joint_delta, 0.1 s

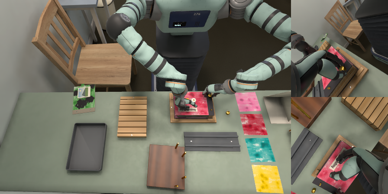R joints 127 44 -118 97 137 -46 172, 549 -1 92, 18 80 -57, -13 -55 -82, 36, tips 13 15 105, 20 63 105, 6 64 106. L joints 92 65 -78 106 134 -62 -32, 481 101 72, 1 1 -100, 15 99 1, 10, tips 13 -28 104, 21 -51 105, 6 -51 105. Torso joints 149. Base. Camera 893 -163 883, -45 -6 -89, -2 100 -5

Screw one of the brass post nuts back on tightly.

R495500499501495507497506t500501500i500500500m501512501 L499416530380666263307490t500490497i499506498m500505498 B500500500
